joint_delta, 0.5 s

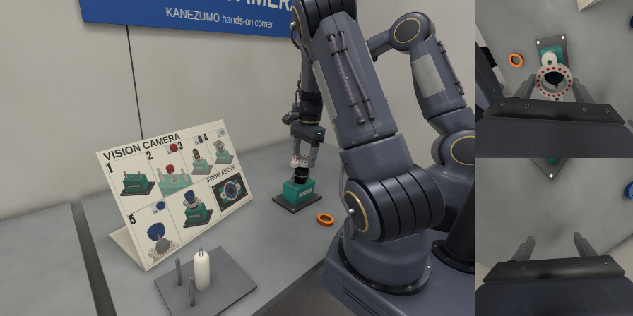R joints -21 39 -20 80 -9 64 51, 541 -181 182, 0 0 -100, 67 74 0, 79. L joints -28 39 10 99 -26 58 -50, 403 -19 160, -1 0 -100, 97 -24 -1, 73. Torso joints 576. Base. Camera -56 605 486, 73 -55 -40, -59 -80 3

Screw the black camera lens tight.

R500500500499500500500500 L500501497508494487503490 B500500500
